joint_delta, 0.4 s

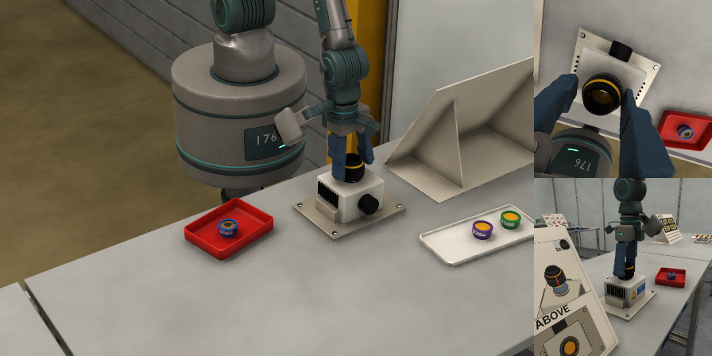R joints 3 29 121 0 29 168, 486 -19 109, 0 0 -100, 15 -99 0, 67. Torso joints 255. Base. Camera 1738 -909 1082, -73 42 -54, 50 86 -1

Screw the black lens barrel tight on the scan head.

R503501498501501476502 B500500500
